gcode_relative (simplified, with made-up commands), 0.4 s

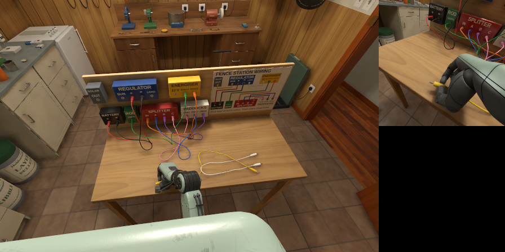R -56 429 26, -36 -7 -93, -18 98 0, 0, tips 23 41 129, 25 66 131, 8 54 77, -13 51 69. Base. Head 83 48. Camera 39 79 804, 8 66 -74, 99 -12 0

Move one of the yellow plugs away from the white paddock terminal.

G91 G1 X-1.5 Y8.6 Z-20.6
M100 (thumb) 0.2 -1.7 0.0
M100 (index) -0.9 1.9 0.9
M100 (middle) 0.0 0.0 -1.2
M100 (ring) -1.0 1.0 -1.1
